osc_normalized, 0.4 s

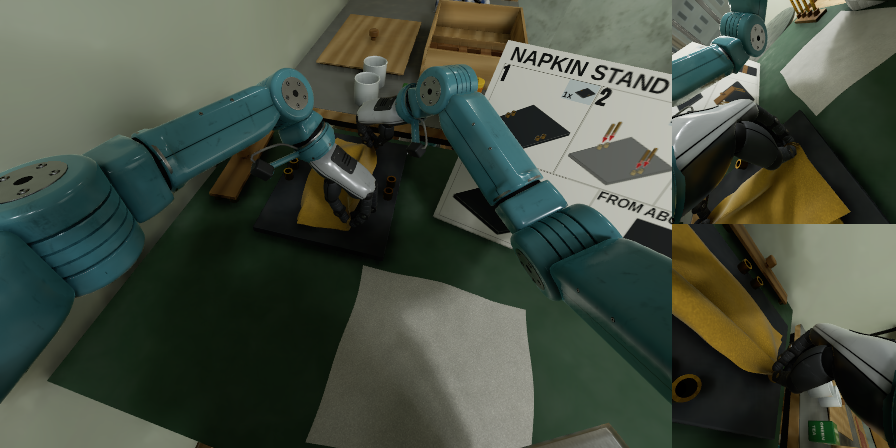R 710 -214 43, 31 -13 -94, 67 74 12, 0, tips 15 41 123, 21 53 125, 4 52 124. L 517 -113 42, 0 0 -100, 47 88 0, 0, tips 17 -42 122, 21 -56 124, 4 -52 124. Base. Head -12 52. Camera 176 -16 472, 61 -13 -79, -21 -98 0

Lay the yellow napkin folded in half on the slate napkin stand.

[-0.030, -0.065, 0.070, 0.000, 0.000, 0.000, 1.00, 0.000, 0.000, 0.000, 0.000, 0.000, 0.000, 0.000, 0.000, 0.000, -0.028, -0.059, 0.068, 0.000, 0.000, 0.000, 1.00, 0.000, 0.000, 0.000, 0.000, 0.000, 0.000, 0.000, 0.000, 0.000, 0.000, 0.000, 0.000, 0.000, 0.000]
